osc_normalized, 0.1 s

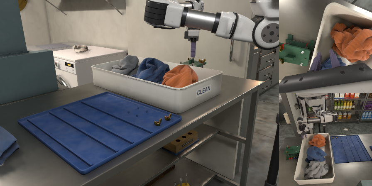R 532 -289 182, 1 0 -100, -15 99 0, 27. Base. Camera 288 906 403, 39 -86 -33, -91 -40 -3

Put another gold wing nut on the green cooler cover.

[0.008, 0.167, 0.014, -0.004, -0.003, 0.074, 0.52, 0.000, 0.000, 0.000]
